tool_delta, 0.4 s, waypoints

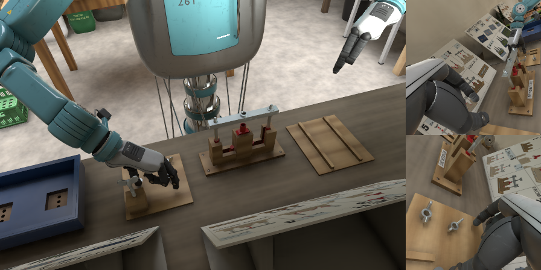R -137 536 365, 8 100 -2, 98 -8 -19, 52, tips 15 1 124, 15 92 125, 6 43 74. L 277 358 535, -36 93 -10, 51 28 81, 11, tips 15 -29 124, 15 -65 125, 6 -44 74. Base. Camera 565, -4 72 69, 100 6 0

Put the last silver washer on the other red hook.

R500489491503500495482t501513486i501485482m500500500 L500500500500500500499t500500500i500500500m500500500 B500500500
